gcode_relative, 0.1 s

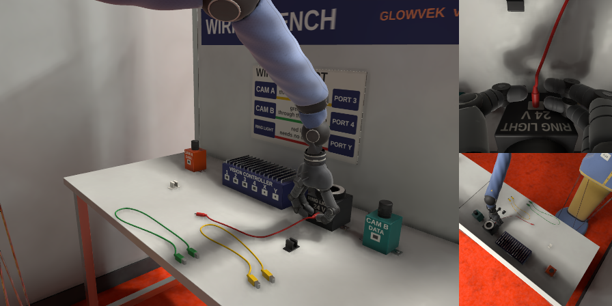R 869 -569 37, 9 1 -100, 5 100 1, 23, tips 0 -23 159, 15 22 160, -15 24 160. Base. Camera 36 -1150 518, 63 73 -28, 76 -65 1

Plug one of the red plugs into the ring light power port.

G91 G1 X-8.3 Y0.9 Z5.3 A0.0 B0.2 C0.3 S24.0
M100 (middle) 0.0 -1.4 0.1
